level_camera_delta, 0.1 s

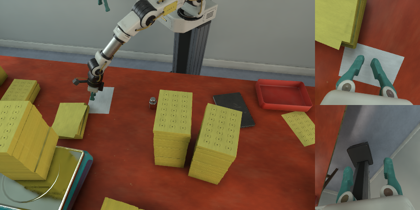R -303 657 1173, 0 100 0, -60 0 80, 72. L -339 883 713, -29 95 -10, 1 10 99, 16. Camera 1693, -1 80 59, 100 1 0

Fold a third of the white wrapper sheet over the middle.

R500500500 L483521490493498511498
